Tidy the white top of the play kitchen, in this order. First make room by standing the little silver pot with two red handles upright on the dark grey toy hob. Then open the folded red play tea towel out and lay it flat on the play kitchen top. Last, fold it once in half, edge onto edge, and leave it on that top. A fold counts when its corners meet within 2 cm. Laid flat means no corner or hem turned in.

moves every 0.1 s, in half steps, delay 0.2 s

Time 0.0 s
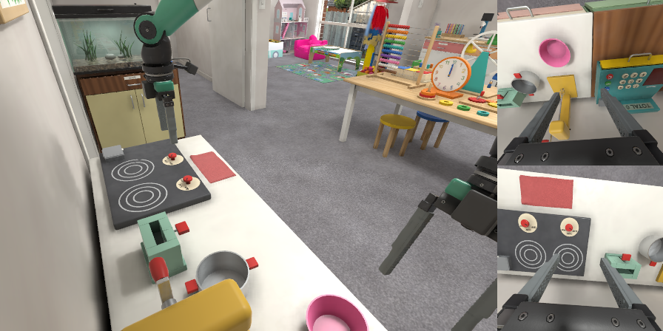C532 R448581412500600500549500413080e492476413 L551580298458588476549500413080e627506341

hold
B500495500
B500482500
B501466500
B501454500
B501450499
B501454499
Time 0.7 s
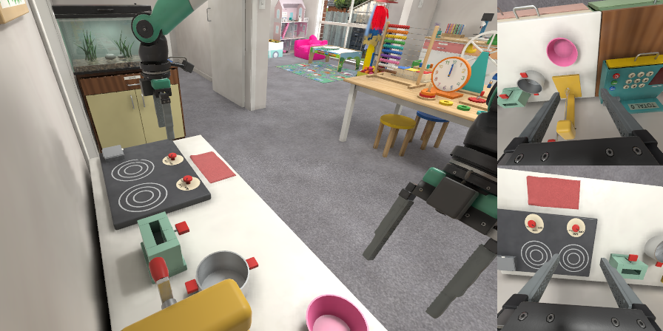C532 R442581422500600500549500413080e485476423 L545580308458588477549500413080e621506351

B501465500
B500482500
hold
hold
hold
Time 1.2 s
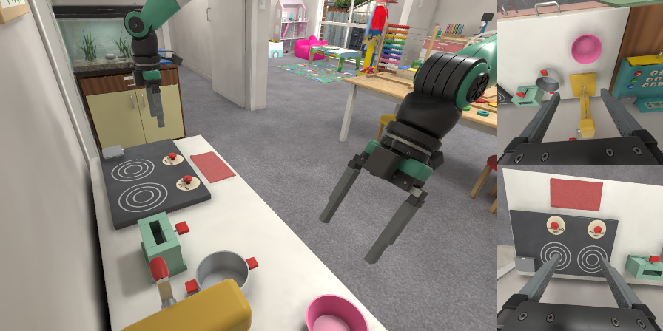C532 R435581436500600500549500413080e478476437 L537580322458588476549500413080e613506364

hold
hold
R467500478499498515500 L496494499499500504495
R435498454500496529497 L493486495495500507490
R424494420498492537500e514516458 L491480494494500509500
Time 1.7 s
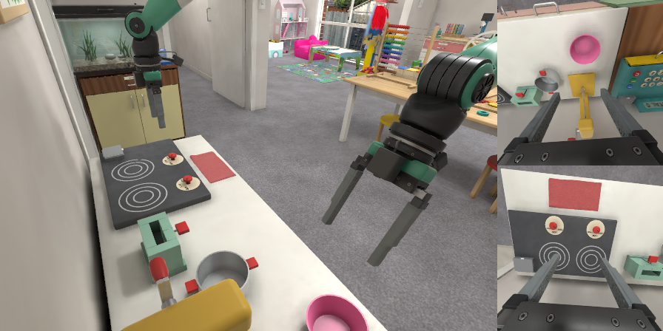C532 R434581435498600500549501413080e478477436 L537580321458587476549500413080e613506364

R437492403497490533494e516514452 L489480494494500509491
R460494406495490526500e536540458 L491484496496500509500
R479498421496492519500 L493488495495500507500
R492502434495494515500 L495488497497500507500
R497502435495494515497 L493488497497500507495
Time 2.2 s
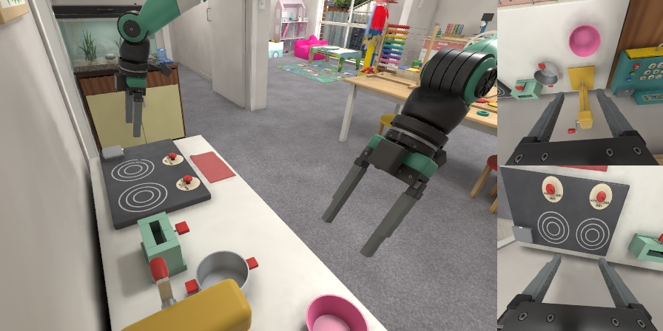C532 R422580417476597497553511416074e485484427 L535576320452583473549500413064e615505365

R503504418494492518500 L493486495497500507500
R515506397492490520497 L493484495496500509495
R528506384488488521500 L491480494494500509500
R541506383486486519497 L491476494494500511495
R554504386485486517500 L491476496494502511500
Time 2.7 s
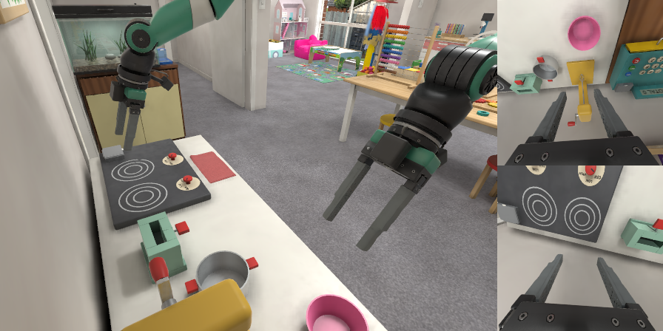C532 R423580397463593490557514419068e495492421 L534572319447580470549500413054e617504366

R565502392485486517497 L491476496494500511495
R577502400483486516500 L491476496494500511500
R584500406481484514497 L491476496494500511495
R592498415480484512500 L491474496494500511500
R598496424480484510497 L491474496494500511494
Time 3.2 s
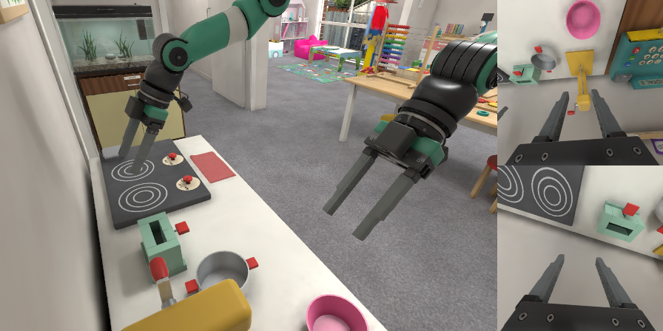C532 R438581373454585476564513424059e513502419 L532567318441573467549500413039e619503367

R606492433482484510500 L491474496494500511500
R610490442479482508497 L493474497494500511495
R616486451479482507500 L493474497494500509500
R619482463478482505497 L493472497494500509495
R621478472480482502500 L493472495494500509500
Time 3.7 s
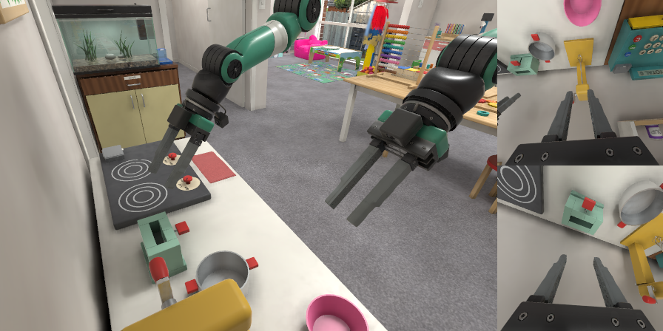C532 R462579358452577458572507431053e530509426 L530561317435567463549500413028e621502368

R619476481480482500500 L495472495494500511500
R583482488485486499500 L495482497
R544490495492492500500 L498490498497500505500
hold
L500500500
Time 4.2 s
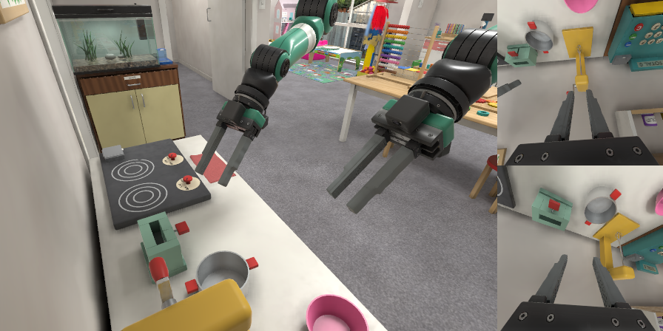C532 R483574354456570444579500439050e541510437 L529556316431561461549500413023e622501369

hold
hold
R500506500 L500506500
R500518500e500516500 L500516500e498516502
R500532500e500532500 L500530500e498532502
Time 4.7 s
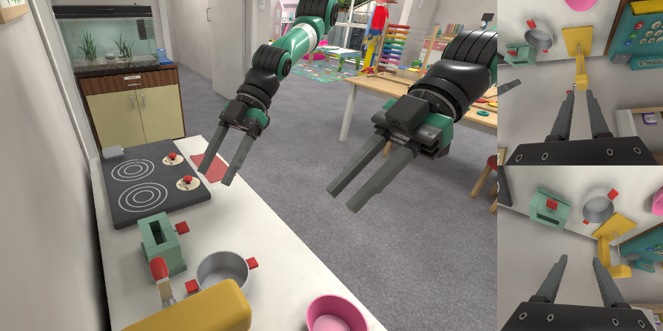C532 R483575354456570443579500439050e541510438 L529556316431561461549500413023e622501369

R500546500e500546500 L500544500e500546502
R500556500e500550498 L500556500e498550500
R500560500e497550497 L500562500e498552498
R500556500e500550498 L500558500e498552500
R500552500e500550500 L500552502e500550500
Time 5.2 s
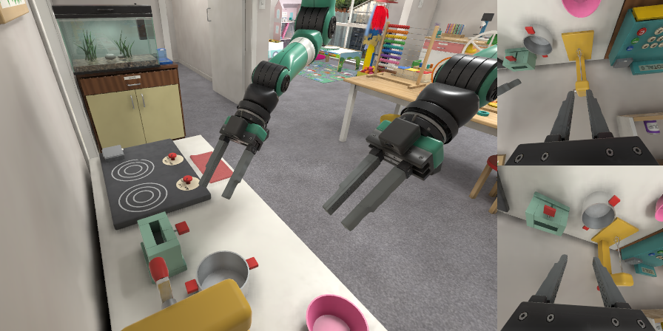C532 R483585354456570443579500439050e541519437 L529567316431561461549500413023e622510369

R500550500e500550500 L500548502e500550500
R500550500e500550500 L500550500e500550500
R500550500e500550500 L500550500e498550500
R500550500e500550500 L500550500e498550500
R500550500e500550500 L500550500e498550502
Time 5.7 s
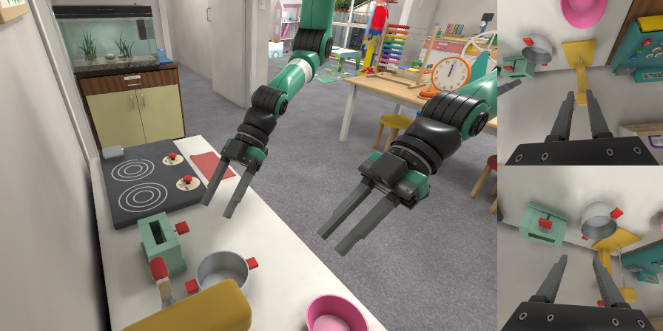C532 R483597354456570443579500439050e541531437 L529578316431561461549500413023e622521369

R500548500e500550502 L500548500e498550502
R500548500e500550502 L500550500e498550502
R500548500e500550502 L500548500e500550500
R500550500e500550500 L500550500e500550500
R500548500e500550502 L500548500e500550500
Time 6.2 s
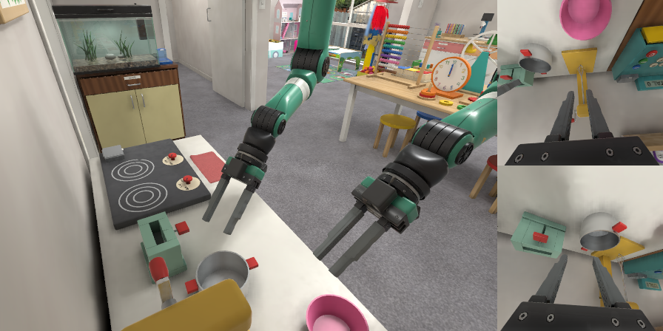C532 R483608354456570443579500439050e541542437 L529590316431561461549500413023e622533369

R500542500e503550503 L500542500e500550502
R500530500e503544505 L500530500e503542503
hold
hold
hold
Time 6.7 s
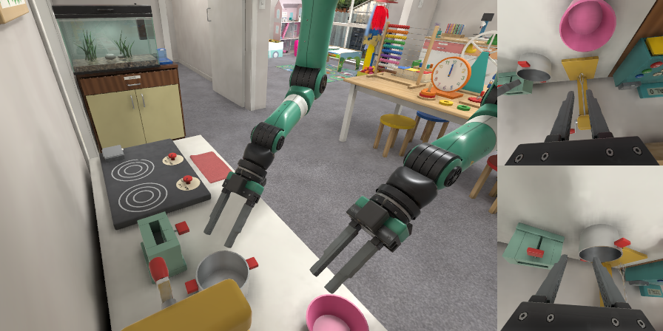C532 R483616354456570443579500439050e541552438 L529598316431561461549500413023e622543369

hold
hold
R487522488500500500496
R476542474498502500493
R471550467
R473544469500500500491
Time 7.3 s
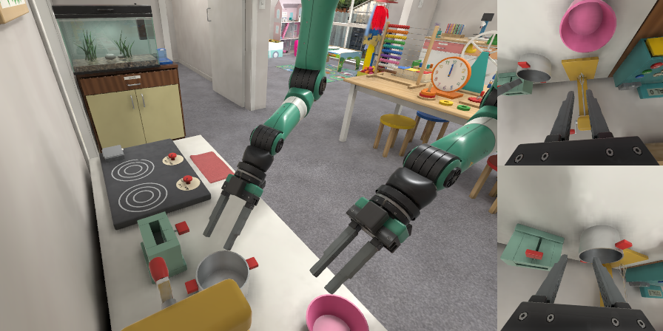C532 R482619352456570443579500439049e539552434 L529598316431561461549500413023e623542369

R475540470
R478536472
R486524481
hold
hold
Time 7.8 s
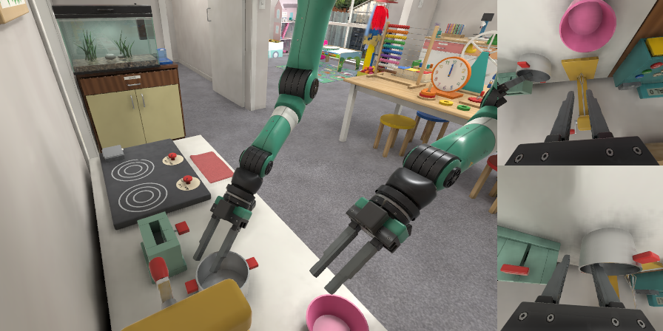C532 R476628345456569443579500439040e531550422 L529598316431560461549500413023e623542369

R500500500500500500460
hold
hold
hold
hold
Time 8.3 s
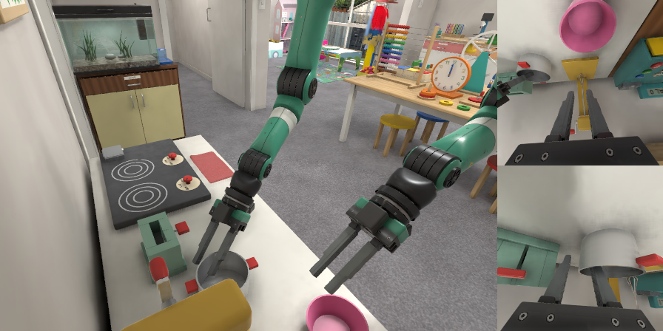C532 R476628345456569443579500439022e531549422 L529598316431561461549500413023e622542369

hold
R498502500
L500500500
hold
hold
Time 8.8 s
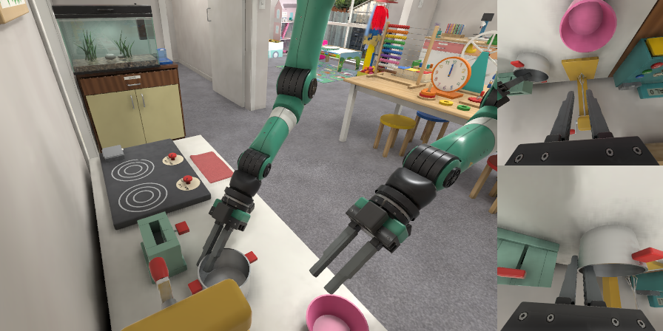C532 R476628345457570443579499439009e531549422 L529598316431561461549500413023e622542369

R495462515
R492424530
R492396547
R490396559498502500500
R484416579498512500500
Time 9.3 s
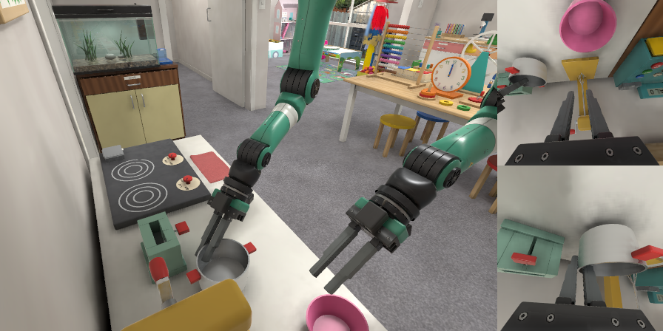C532 R475618350456570443579500439009e536551430 L529598316431561461549500413023e623543369

R478442601498522500500
R473468616500530500500
R473484622500532500500
R471494625500532502500 L500500500500500500500
R472496627500532502500
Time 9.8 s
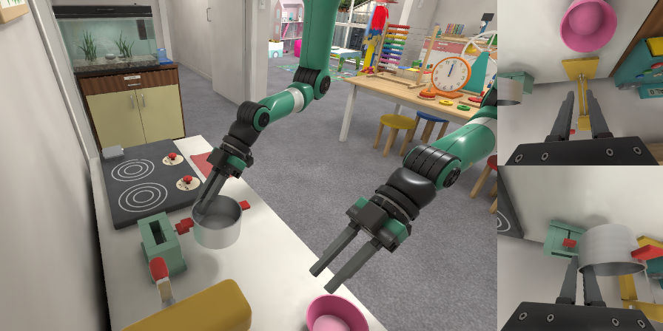C532 R471605371448570450569499428009e547552443 L529598316431561461549500413023e622543369

R472496629500532500500
R472496629500532500500
R472498629500532500500
R472498629500534502500
R463498626500536500500
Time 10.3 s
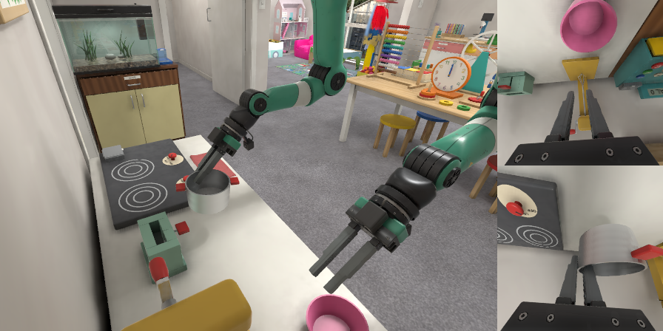C532 R465604400438569463551499414009e558550445 L529598316431561461549500413023e622542369

R452500619502536500500
R426506593502532500500
R403512563502528500500
R384516533500522500500
R376516514500520500500
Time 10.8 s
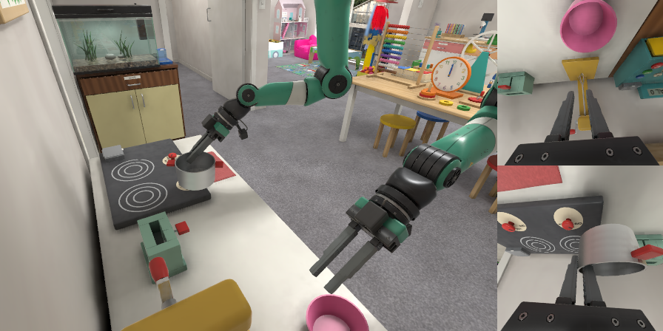C532 R452605422431570479528500404009e554551439 L529598316431561461549500413023e623542369

R376518502500518500500
R377518497500518500500
R390528495500516500500
R409540497500512500500
R442554496500508500500
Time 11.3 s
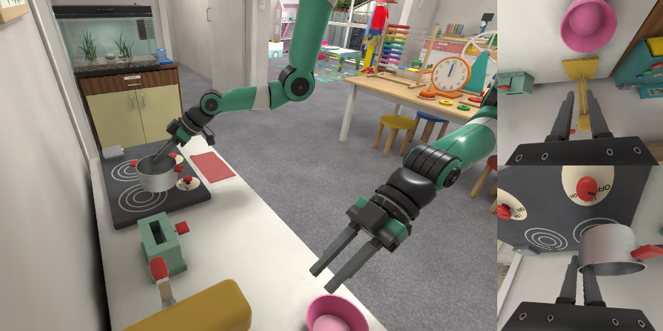C532 R425609424429569490514500401009e528551437 L529598316431561461549500413023e623542369

R473562498
R493554497
R500540500
R500522500
hold
